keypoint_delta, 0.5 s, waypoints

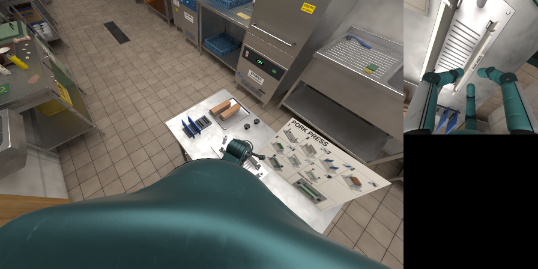R 184 692 236, -1 100 1, -80 0 -60, 32, tips 0 -24 152, 21 12 152, -21 12 152. Base. Camera 810, 0 88 48, 100 0 0

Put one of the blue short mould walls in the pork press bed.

R500444500497499497504499503i500500500m500500500 B500500500
